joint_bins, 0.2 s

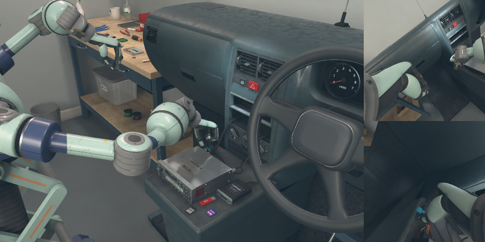R joints 75 44 -79 82 46 -66 36, 691 -315 17, 2 -26 -97, 100 6 0, 3, tips 15 33 125, 16 58 126, 6 44 69, -10 40 61. L joints 115 18 -80 109 -104 92 -98, 476 -43 311, 10 -4 -99, -98 17 -10, 0, tips 14 -45 123, 20 -51 126, 6 -49 125, -12 -51 122. Torso joints 306. Camera 0 -1102 713, 51 71 -49, 80 -60 -2

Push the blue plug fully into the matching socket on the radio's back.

128 125 128 127 127 125 131 0 128 128 128 128 128 128 128 128 128 128 128 128 128 128 128 128 128 128 128 0 128 128 128 128 128 128 128 128 128 128 128 128 128
